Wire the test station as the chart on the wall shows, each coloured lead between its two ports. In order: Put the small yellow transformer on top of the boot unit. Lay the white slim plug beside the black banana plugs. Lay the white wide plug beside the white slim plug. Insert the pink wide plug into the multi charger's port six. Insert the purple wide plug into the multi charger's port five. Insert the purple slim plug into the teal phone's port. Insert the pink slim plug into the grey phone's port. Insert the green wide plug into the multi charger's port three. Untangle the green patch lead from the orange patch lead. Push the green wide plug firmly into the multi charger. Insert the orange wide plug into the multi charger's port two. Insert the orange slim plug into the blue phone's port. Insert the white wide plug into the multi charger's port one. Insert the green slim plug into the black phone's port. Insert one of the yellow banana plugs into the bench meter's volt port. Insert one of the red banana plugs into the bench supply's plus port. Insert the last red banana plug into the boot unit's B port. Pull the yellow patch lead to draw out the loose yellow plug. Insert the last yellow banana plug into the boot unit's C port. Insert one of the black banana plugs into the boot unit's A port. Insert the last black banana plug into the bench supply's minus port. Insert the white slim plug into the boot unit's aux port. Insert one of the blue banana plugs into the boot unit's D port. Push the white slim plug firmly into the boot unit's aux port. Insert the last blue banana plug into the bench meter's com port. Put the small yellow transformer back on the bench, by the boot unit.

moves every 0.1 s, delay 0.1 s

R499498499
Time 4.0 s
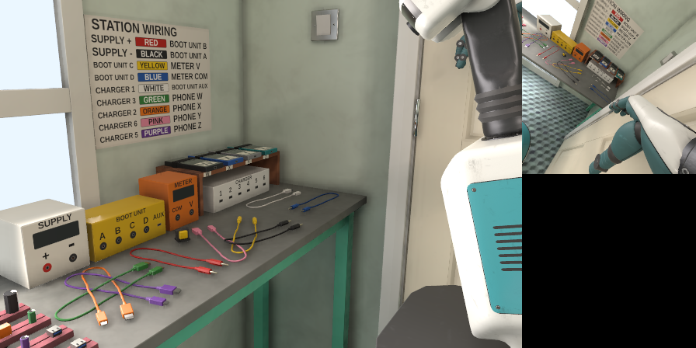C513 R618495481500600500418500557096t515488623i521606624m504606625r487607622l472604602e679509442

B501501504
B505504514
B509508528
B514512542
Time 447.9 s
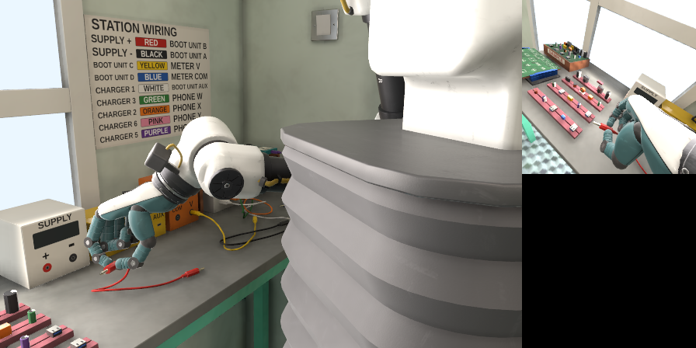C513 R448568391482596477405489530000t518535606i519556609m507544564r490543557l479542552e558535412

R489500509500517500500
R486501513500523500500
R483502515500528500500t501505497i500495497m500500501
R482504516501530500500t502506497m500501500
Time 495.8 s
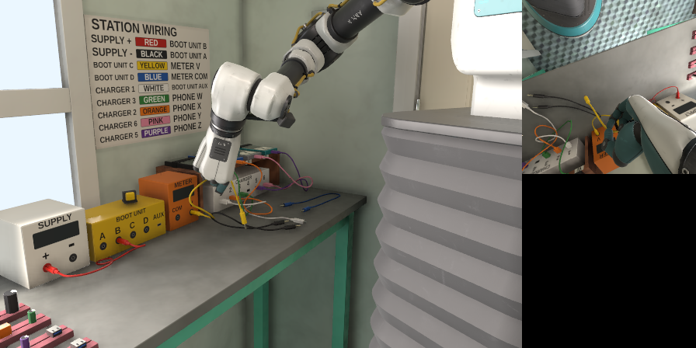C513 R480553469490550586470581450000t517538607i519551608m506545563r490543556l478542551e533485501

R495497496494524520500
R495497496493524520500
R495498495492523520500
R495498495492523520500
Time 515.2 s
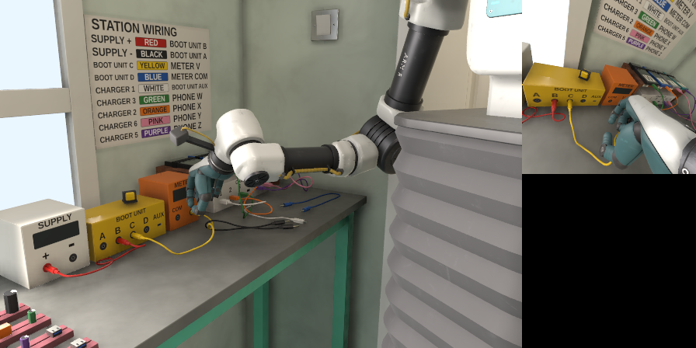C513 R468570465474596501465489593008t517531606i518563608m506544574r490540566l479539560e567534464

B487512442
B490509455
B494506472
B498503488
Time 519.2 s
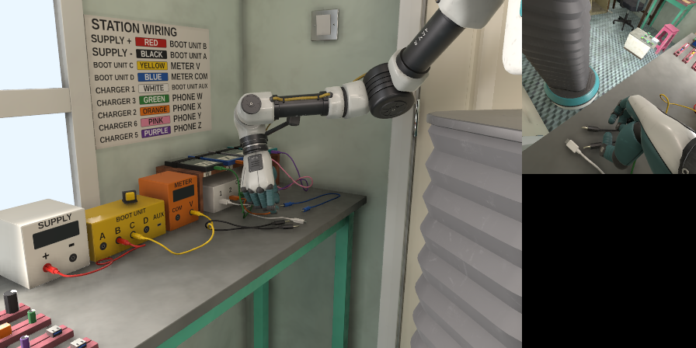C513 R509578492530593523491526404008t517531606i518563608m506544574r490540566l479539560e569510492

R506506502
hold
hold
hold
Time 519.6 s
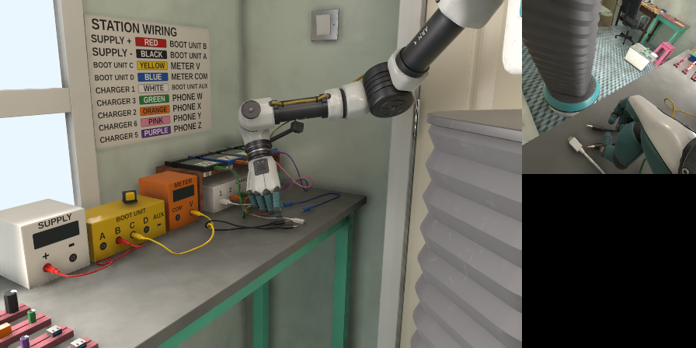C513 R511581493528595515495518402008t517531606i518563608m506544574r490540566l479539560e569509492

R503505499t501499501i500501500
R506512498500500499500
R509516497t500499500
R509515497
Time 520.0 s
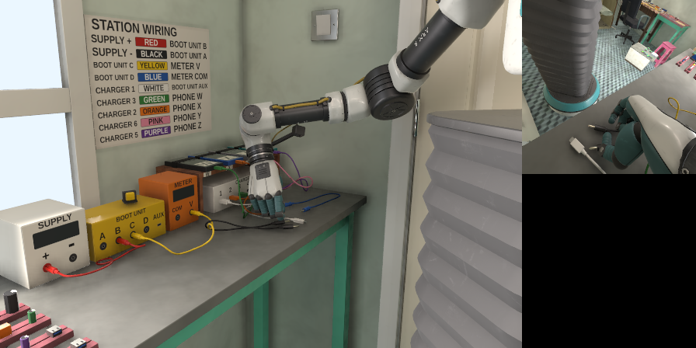C513 R512584493529595515495517402009t518530607i518564608m506544574r490540566l479539560e569510491

R507514498
R504514499
R501510499
R500505498
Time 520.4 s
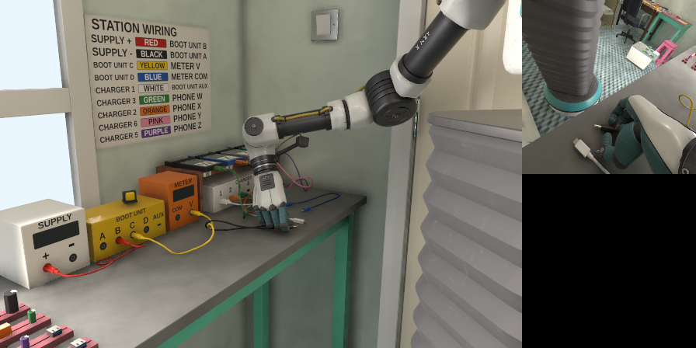C513 R514590492529595515495517402009t517530606i518564608m506544574r490540566l479539560e570514489

R501502500i499501501
hold
Rt500505500i499497501
R500502500501501500500i500497501
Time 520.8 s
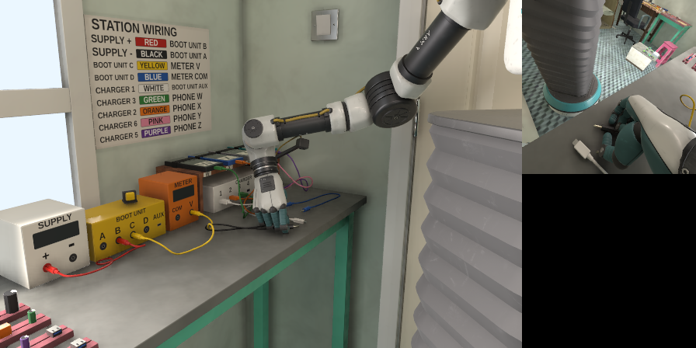C513 R514591492528595515495517402008t517530606i518563607m506544574r490540566l479539560e569514488

Ri500496501
Rt500502500i500496501
Rt500502500i500496501
R501502502t500502500i500496501
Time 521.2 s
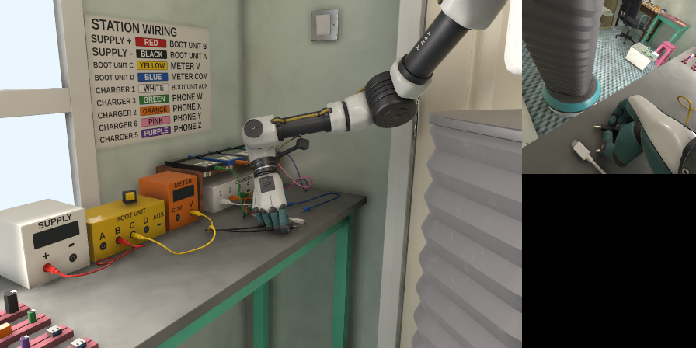C513 R514591492528595514495516402002t517535606i518559607m506544574r490540566l479539560e569514488

R501501502t500498500i499500500
R502499502t500501498i500498498m500500499r500500499l500500499
R502495501t501504497i501495497m500500497r500500497l501500497
R501491501t501507496i501493497
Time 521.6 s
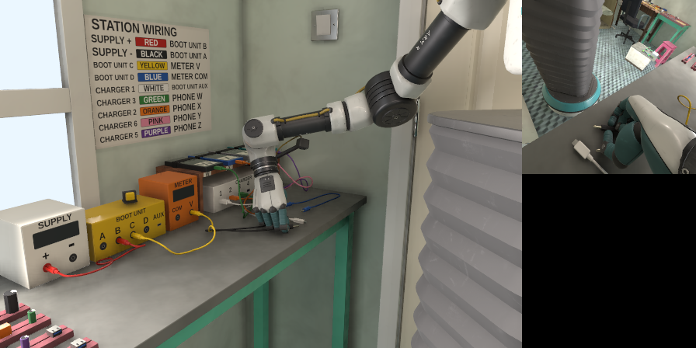C513 R515591492528595515494517402001t517535606i518558607m506544574r490540565l479539559e570514488

R501486499t501505498i501495498m500500497r500500497l501501497
R501480498t500503499i501497499m500500497r500500497l501501497
R500477498t499502499m500500497
R500483498m500500497r500500497l500500498
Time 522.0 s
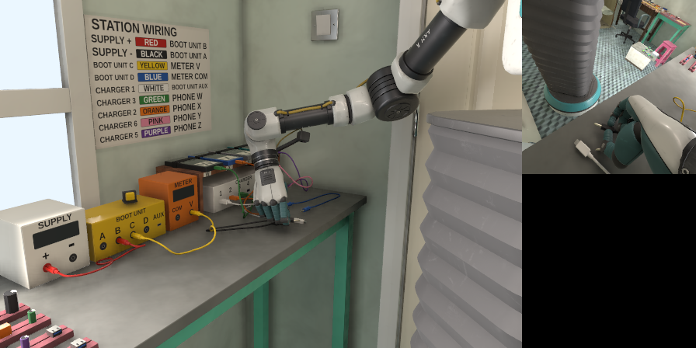C513 R515586492528595515494518402000t518536606i519557607m506544570r490540561l479540555e572511491

Rt500502499i500497499m500500497r500501498l500501498
Rm500500497
hold
Rt500503499m500501499r499501499
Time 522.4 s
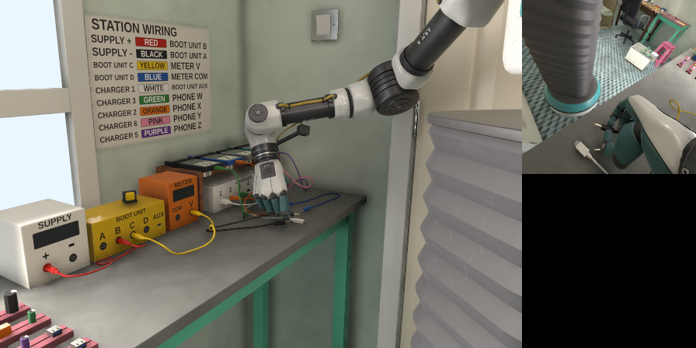C513 R515583492528595515494518402000t518535606i519557608m506544566r491541559l479541553e572508494

R500494499501499500500
R498487499502497502500
R495476497506495502500
R491464493513496502500
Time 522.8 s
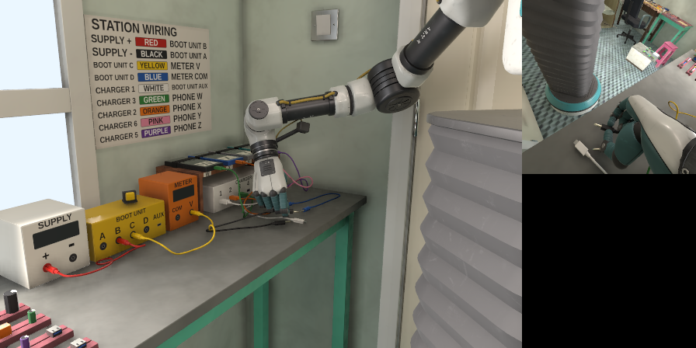C513 R514580492527595518497519402000t518536606i519557608m506545565r490542558l479541553e573507495

R488459490520502501500
R487460490524510502500
R488467490523518504500t500504499i501495498
R488474491521523506500i501495497m500500499r500501499l500501499
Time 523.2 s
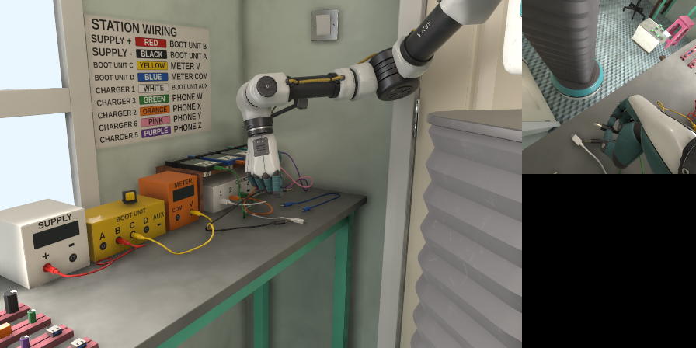C513 R510566490526588540490544411000t518536606i519557608m506545565r490542558l479541553e574501499

R489480493518525508500t500505498i501494496m500500498r500501498
R489483493516526509500t500506497i501493496
R490484494514527511500t500505498i501494497l500500499
R490485493512528513500t500506497i501494496r500501499
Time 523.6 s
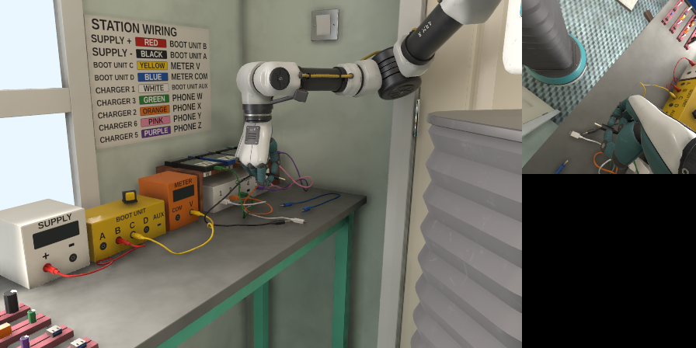C513 R505558488532580550458560432000t518536606i519557608m506545563r490542557l479542552e575500500

R490485494510528514500t500507497i501493496
R489486493508528515500
R489486493506527516500
R489486493505527517500
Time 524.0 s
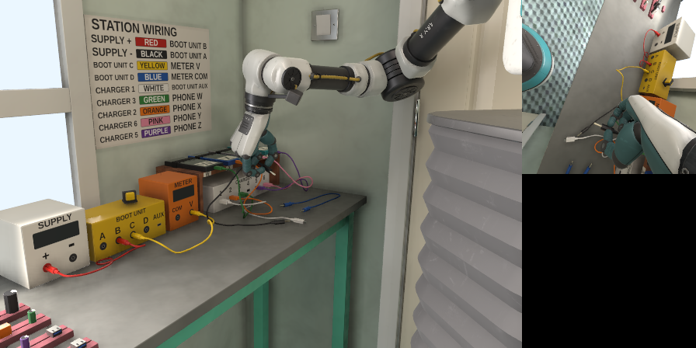C513 R501553485535581547426555461000t518536606i519557608m506545563r490543556l478542551e576501500

R488485494503527518500
R488486493501527519500
R487487493500526519500t500505497i501494496
R487488492498525520500t500503499i501496498
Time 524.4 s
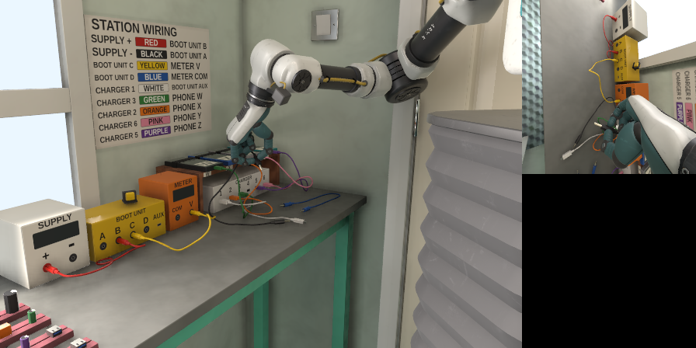C513 R497548483530588538406534493000t517536606i518557608m506545563r490543556l478542551e578502499

R487488493496525520500t500504498i501495497
R487489493495524520500t500503499i501496498
R486488493494524520500m500500501r500500501l500500501
R485487492492524521500i501496497
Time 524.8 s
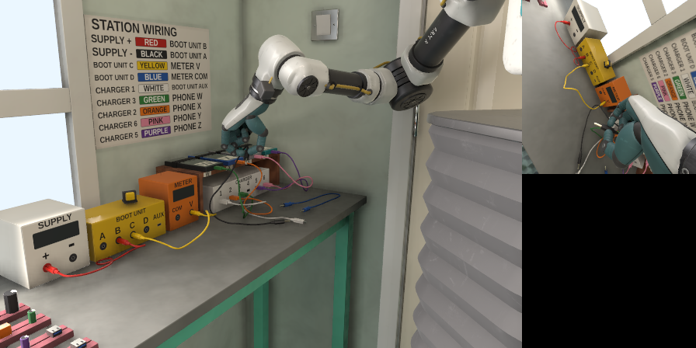C513 R491544480515596524403509524000t517536606i519557608m506545563r490543556l478542551e580506497

R485486492491523521500t500502499
R485486492490523521500r500499501
R484485493489522521500m500500501l501499501
R484483493488521521500
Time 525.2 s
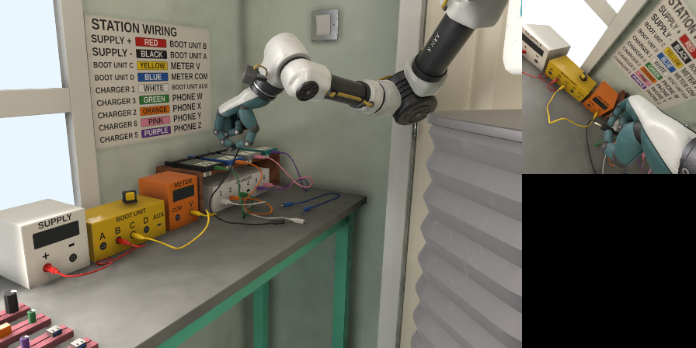C513 R485539477493599509416489553000t517535606i519556607m506545564r490542557l478542552e581513492

R484482493487520521500
R483481492486520521500
R482479491486520521500
R480478490485519521500
